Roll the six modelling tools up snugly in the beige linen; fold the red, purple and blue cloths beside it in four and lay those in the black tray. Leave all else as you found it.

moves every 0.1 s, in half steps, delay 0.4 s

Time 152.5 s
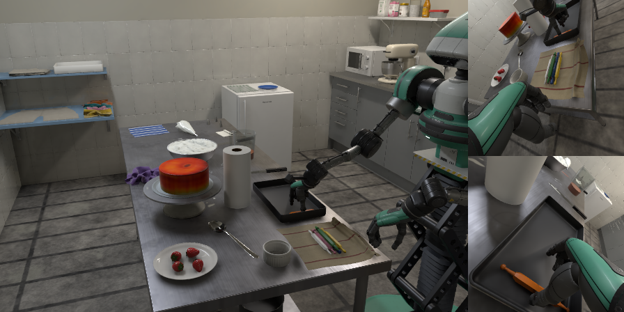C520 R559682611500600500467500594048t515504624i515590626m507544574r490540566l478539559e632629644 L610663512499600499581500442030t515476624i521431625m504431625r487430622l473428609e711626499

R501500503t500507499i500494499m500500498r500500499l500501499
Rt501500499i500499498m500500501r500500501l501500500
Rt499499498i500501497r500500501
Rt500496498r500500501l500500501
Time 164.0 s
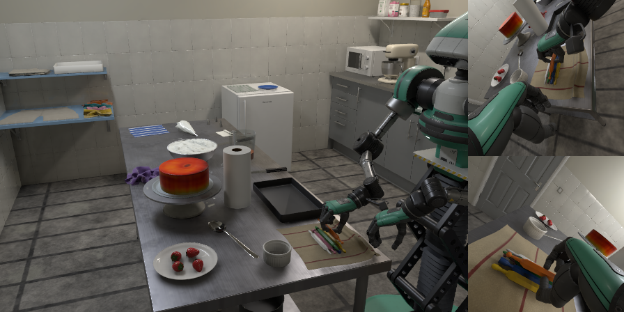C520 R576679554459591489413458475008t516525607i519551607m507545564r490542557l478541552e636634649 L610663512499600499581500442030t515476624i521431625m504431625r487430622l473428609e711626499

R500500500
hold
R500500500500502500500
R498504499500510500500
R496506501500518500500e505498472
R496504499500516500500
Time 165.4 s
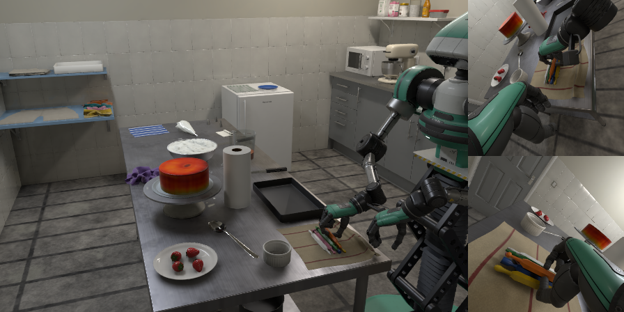C520 R576681554458591493411458484008t516525607i519551607m507545564r490542557l478541552e638634645 L610663512499600499581500442030t515476624i521431625m504431625r487430622l473428609e711626499

Rt500498500i500502500
Rt499497500i500502500
Rt500497500i500503500
Rt500498500i500504500m500500501r500500501l500500501
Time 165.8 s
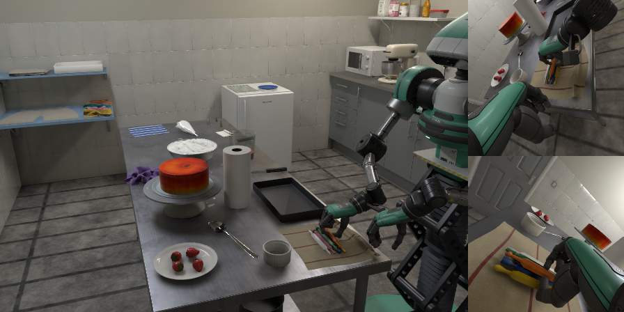C520 R576681554459591493411458484009t516524607i519552608m507545564r490542557l478541552e638634645 L610663512499600499581500442030t515476624i521431625m504431625r487430622l473428609e711626499

hold
Ri499503500m500499502r500499502
Rl500499501
Rm500500501
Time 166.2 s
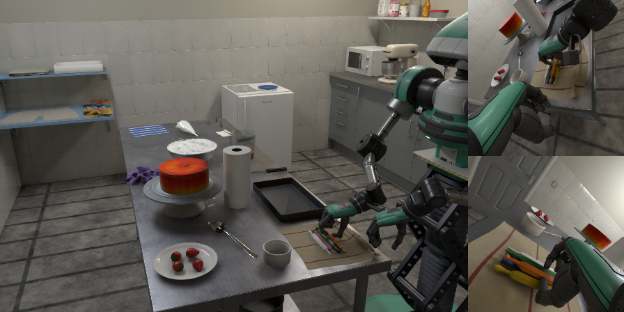C520 R576681554458591493411458484015t515521607i519556608m507545565r490542558l478541553e638634645 L610663512499600499581500442030t515476624i521431625m504431625r487430622l473428609e711626499

hold
hold
R500494500
R502488501
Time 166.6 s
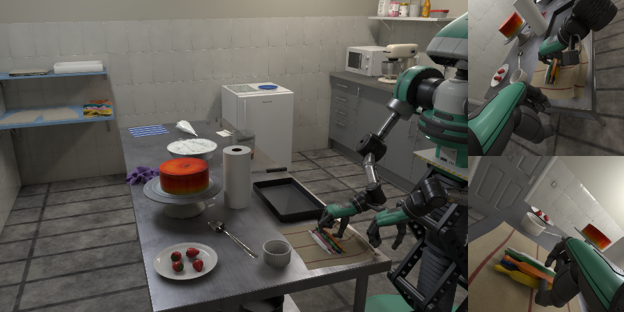C520 R576681554458591493411458484015t515521607i518558608m507544566r490541559l478541554e638634645 L610663512499600499581500442030t515476624i521431625m504431625r487430622l473428609e711626499

R501480503t500501500i500503500m500500502r500500501l501500501
R503476505501498498500
R495470509501496496500t501502500i500505500m500499503r500500502l501500502
R487468515502494492500t501503499i499504500m500499504r500499503
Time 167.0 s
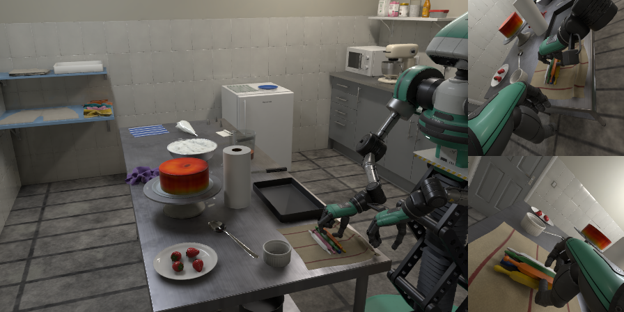C520 R576680554458591493411458484016t515521607i518559608m507544566r490541560l478540554e638634645 L610663512499600499581500442030t515476624i521431625m504431625r487430622l473428609e711626499

R474472523505490485500t501504499m500499505l500500502
R466478527506486481500t501504500r500499503
R459478531507484479500t501504500r500500502l500500502
R458480535507484477500t501504500m499501501r500500502e465470531
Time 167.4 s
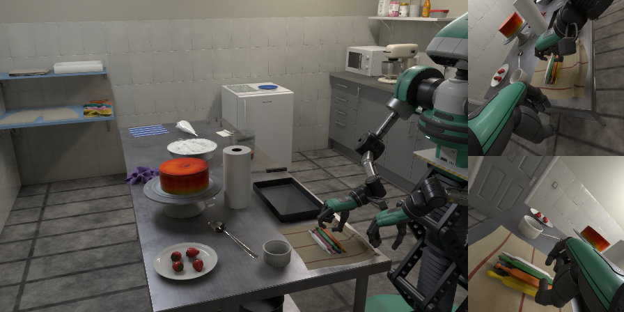C520 R574674557463592493410462480015t516523607i518564608m507543571r490540562l479540556e636633648 L610663512499600500581500442030t515476624i521431625m504431625r487430622l473428609e711626499

R455482536508484475500r500500502
R454484534507484477500l500499501
R451490531507484479500m500500501
R447494528506486481500
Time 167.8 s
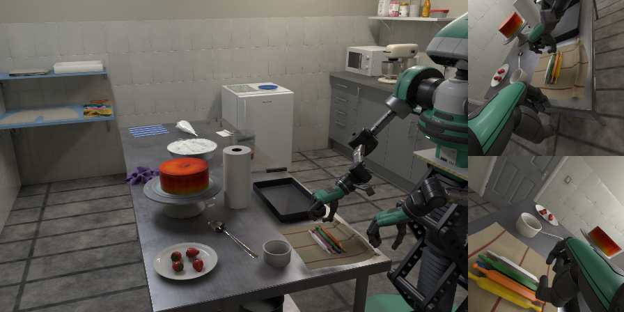C520 R567670563478597494408478468011t517528607i517565608m506543573r490540565l478540558e629629655 L610663512499600499581500442030t515476624i521431625m504431625r487430622l473428609e711626499

R447500521505488483500l501500501
R453504515504490487500
R465506510502494492500
R479506508501496496500
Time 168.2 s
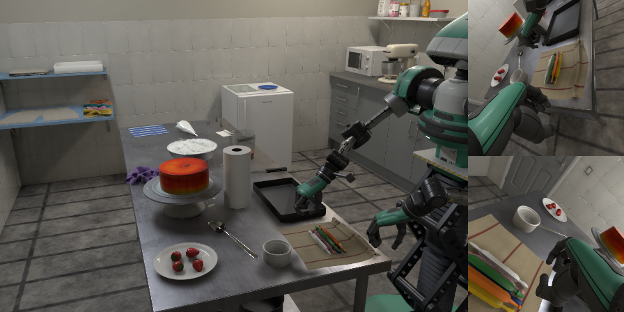C520 R558668569492600497409492459010t518529606i517565608m506543574r490540566l478539559e624622657 L610663512499600499581500442030t515476624i521431625m504431625r487430622l473428609e711626499

R490502505501498498500
R497500501
hold
hold
